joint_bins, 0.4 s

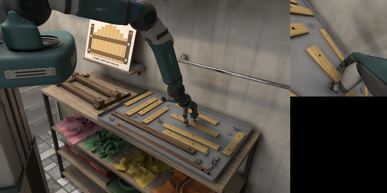R joints -19 93 65 -16 -17, 646 207 19, 9 -15 -98, 85 53 0, 29, tips 15 17 124, 15 77 125, 6 44 74. Torso joints 912. Base. Camera 202 -667 650, 21 86 -46, 97 -23 0

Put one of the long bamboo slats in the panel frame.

128 129 127 128 128 47 128 136 127 128 121 127 128 128 126 128 128 128 128
